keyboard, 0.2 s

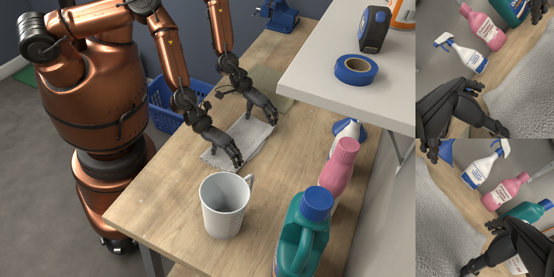R 64 787 691, 21 97 -15, 79 -26 -56, 81, tips 13 -11 103, 17 89 104, 3 90 105, -11 88 103. L 183 787 857, 22 96 -15, -78 26 56, 81, tips 13 11 103, 18 -89 104, 3 -90 105, -12 -86 104. Camera 1705, 1 72 70, 100 -1 0

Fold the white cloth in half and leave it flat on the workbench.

R> d8 r2 s6 k3 l4 index 1 -1 1 middle 0 -1 0 L> d8 r2 s6 k3 l3 ring 0 -2 0
